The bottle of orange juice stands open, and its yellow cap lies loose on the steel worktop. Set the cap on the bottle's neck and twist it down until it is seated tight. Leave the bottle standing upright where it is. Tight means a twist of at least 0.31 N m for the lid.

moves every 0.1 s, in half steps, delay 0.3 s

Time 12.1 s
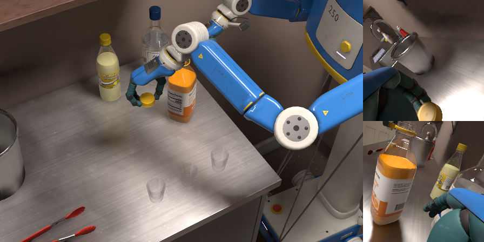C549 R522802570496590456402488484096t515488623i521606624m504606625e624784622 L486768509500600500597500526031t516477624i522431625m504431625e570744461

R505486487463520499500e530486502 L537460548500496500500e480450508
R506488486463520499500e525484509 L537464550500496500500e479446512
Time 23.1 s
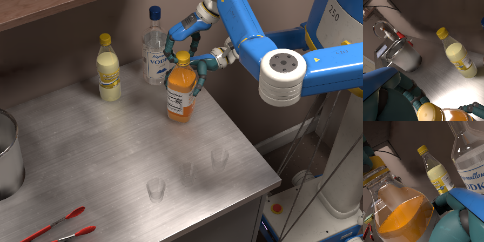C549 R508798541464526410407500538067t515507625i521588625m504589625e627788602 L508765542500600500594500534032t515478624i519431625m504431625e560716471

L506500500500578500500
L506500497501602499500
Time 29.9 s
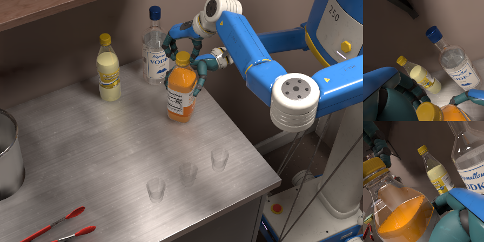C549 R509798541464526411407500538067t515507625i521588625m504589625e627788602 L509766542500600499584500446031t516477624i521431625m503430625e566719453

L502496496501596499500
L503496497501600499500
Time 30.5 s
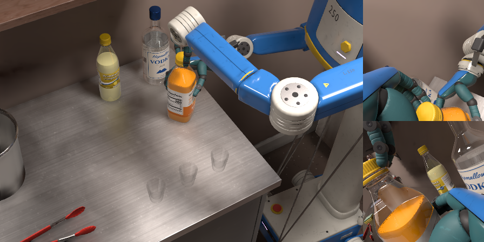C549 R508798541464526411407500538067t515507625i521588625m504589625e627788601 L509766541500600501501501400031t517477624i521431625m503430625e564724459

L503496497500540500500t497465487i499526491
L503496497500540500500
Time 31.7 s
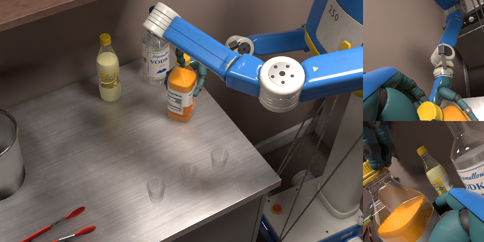C549 R508798541462526411408500540067t515507625i521588625m504588625e629788599 L509766541500600501459501409030t521476624i519430625m502432625e560722471

R501498499500496500500t500513500i500492500m500495500 Lt496489498i501508499m501504499
R500498500500494500500t500499500i500501500m500501500 L503496497499500501500t501501500i499499500m499499500
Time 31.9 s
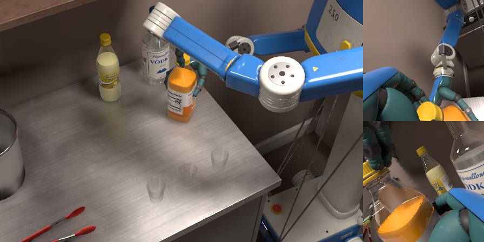C549 R508798541462526411408500540067t515507625i521588625m504588625e629788599 L509766541500600501460501409030t520476624i519430625m503431625e560722471

Rt500498500i500503500m500503500 L503496497499498501500t500503500i499497500m499497500
Rt500497500i499505500m500505500 L503496497500496500500t499504500i499496500m500495500
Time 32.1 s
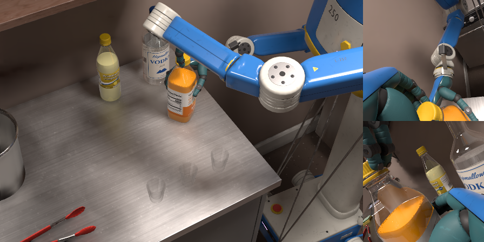C549 R508798541462526411408500539068t515506625i521588625m504588625e629788599 L509766541500600501460501409031t521477624i520430626m503431625e560722471

R503496500500496500500t499485499i500515500m500515500 L504496499500496500500t496515499i500486499m501486499
Rt500479496m500515500 L504494499500496500500t496514500i502483499m502483499
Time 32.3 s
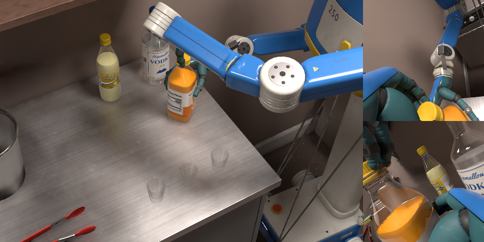C549 R508798542464526411407500538073t516503625i521590625m504590625e627788601 L509766541500600500461500408036t522479624i519427626m502429626e561722471

Rt500487498i500509499 L509476497t496509500i502491500m501490500
Rt500497499i500503499 L513452493t497502500i501499500
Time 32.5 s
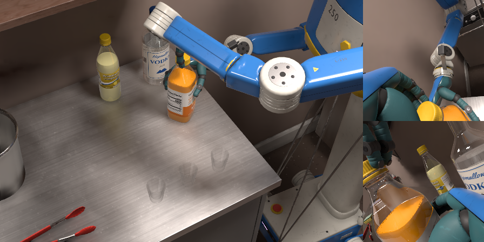C549 R508798542464526410407500537083t515498625i521597626m504596626e627788602 L509766540500600500462500408045t520483624i519423626m502424625e561722470

L533430482t498500500
R506496500t500503501 L556422472i500502500
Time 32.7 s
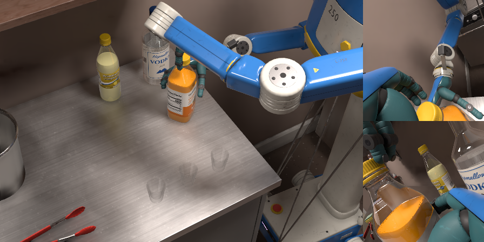C549 R508798542465526410407500536096t515485622i521604625m504605625e626788603 L509765540500600500463500407064t518492624i521412625m504413625e561721470

R511492512500502500500 L574434462t499500500m501501500e521480427
R518486530 L577452459e527488427
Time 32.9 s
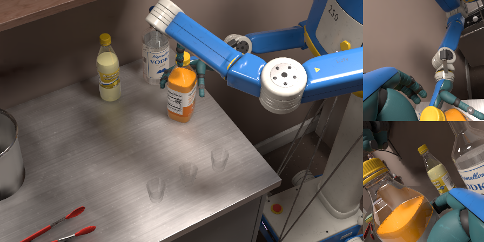C549 R508798542465526410407500536096t515486622i521606624m504606625e626788603 L511759539500600500463500407063t516492624i521414625m504414625e561719466

R527480557 L554474470e521492450
R534476576 Le509500480
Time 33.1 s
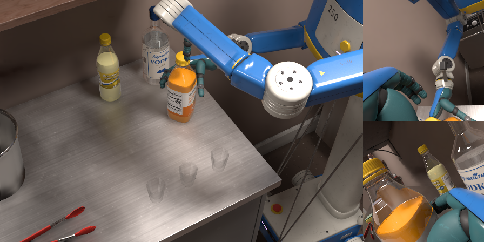C549 R509798543465526410407500537096t515488623i521606624m504606625e627788604 L518752536499600500463500407062t516492624i521415625m504414625e563717459

R533476581 L504498502
R528478573
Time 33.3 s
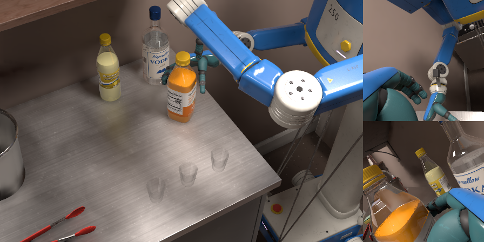C549 R512795549464526410407500537096t515488623i521606624m504606625e629786609 L525749532499600500463500407062t515492624i521415625m504415625e566716453

R517486547
R509490519
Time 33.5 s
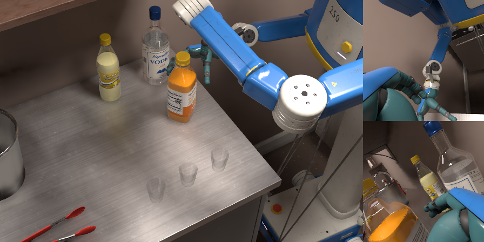C549 R515793555464526410407500537096t515488623i521606624m504606625e633782617 L525748532500600500463500407062t515492624i521415625m504415625e566716452

hold
hold
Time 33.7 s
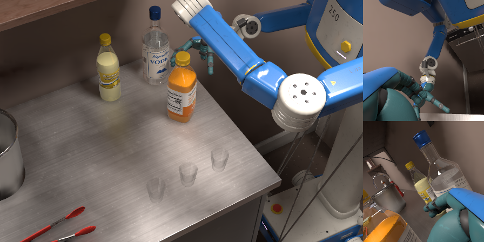C549 R516792562464526410407500537096t515488623i521606624m504606625e634778624 L524749533500600500463500407062t515492624i521415625m504415625e566716452

hold
hold
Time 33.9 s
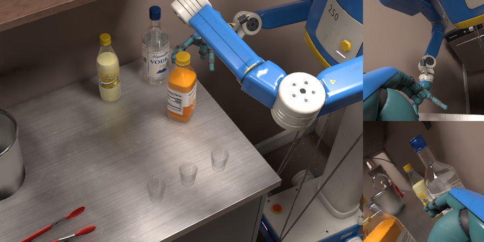C549 R516792562464526410407500537096t515488623i521606624m504606625e634778625 L524749533500600500463500407062t515492624i521415625m504415625e566716452

hold
R503498500 L503496503
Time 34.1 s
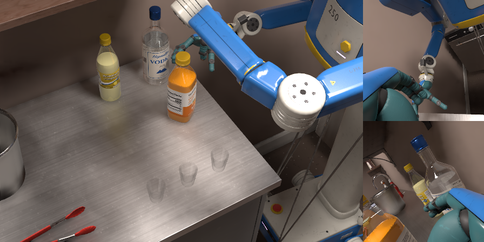C549 R517792561464526410407500537096t515488623i521606624m504606625e634778624 L524749532500600500463500407062t515492624i521415625m504415625e566716452

hold
hold
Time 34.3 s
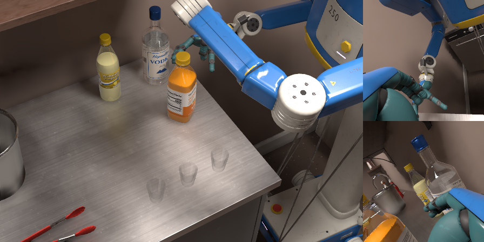C549 R517792562464526410407500537096t515488623i521606624m504606625e634778624 L524749532500600500463500407062t515492624i521415625m504415625e566716452

hold
hold
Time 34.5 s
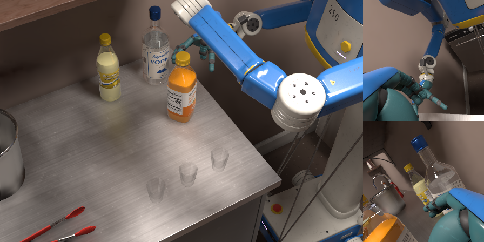C549 R516792562464526410407500537096t515488623i521606624m504606625e634778625 L524749533500600500463500407062t515492624i521415625m504415625e566716453

hold
hold
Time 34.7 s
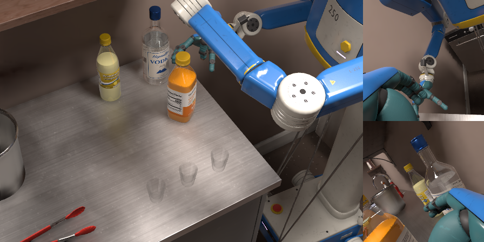C549 R516792562464526410407500537096t515488623i521606624m504606625e634778625 L524749533500600500463500407062t515492624i521415625m504415625e566716453

hold
hold
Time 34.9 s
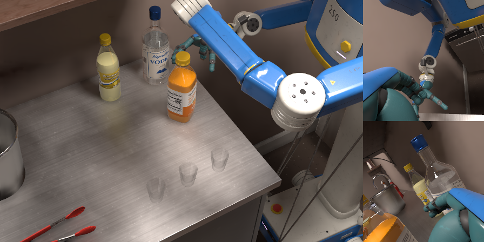C549 R517792562464526410407500537096t515488623i521606624m504606625e634778625 L524749533500600500463500407062t515492624i521415625m504415625e566716453

hold
hold
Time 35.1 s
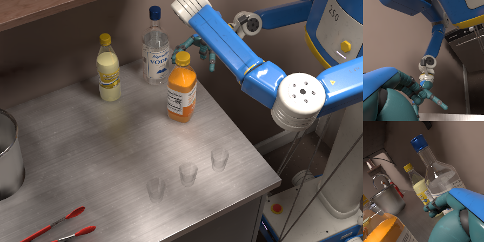C549 R517792562464526410407500537096t515488623i521606624m504606625e634778625 L524749533500600500463500407062t515492624i521415625m504415625e566716453

hold
hold
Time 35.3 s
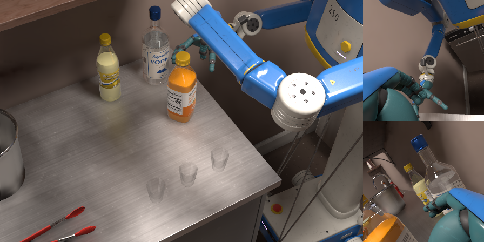C549 R517792562464526410407500537096t515488623i521606624m504606625e634778625 L524749533500600500463500407062t515492624i521415625m504415625e566716453

done
